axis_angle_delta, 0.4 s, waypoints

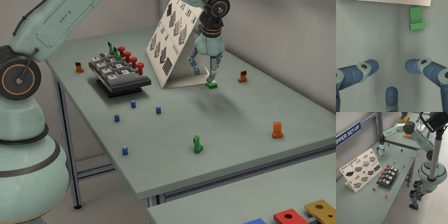R 576 100 92, 0 27 -96, 79 -59 -16, 42, tips 0 -29 147, 25 14 147, -25 14 147. Base. Camera -128 -1337 724, 33 84 -43, 92 -39 -6

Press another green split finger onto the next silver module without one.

position: 3.5 3.2 -2.2; rotation: 0.28 0.32 -0.91 31.7; thumb: 0.0 0.0 0.0; index: 0.0 0.0 0.0; middle: 0.0 0.0 0.0
base: 0.0 0.0 0.0
